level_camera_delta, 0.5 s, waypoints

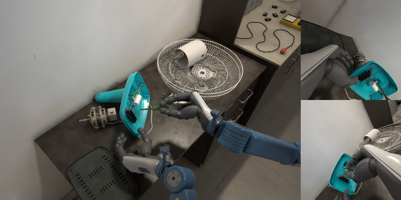R 67 693 572, -92 34 19, 20 -1 98, 5, tips 20 52 176, 33 75 177, 9 83 178, -14 61 79, -31 60 72. L -61 809 520, -20 17 96, 91 -33 25, 52, tips 21 -30 177, 33 -103 178, 9 -103 178, -14 -57 94, -31 -56 84. Camera 1636, 1 75 66, 100 -2 0

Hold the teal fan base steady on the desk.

R500500500500500500495t499509498i500500500m499490495r500499500l501500500 L494506534500500500499t500500500i500499501m500501499r500500499l501500499
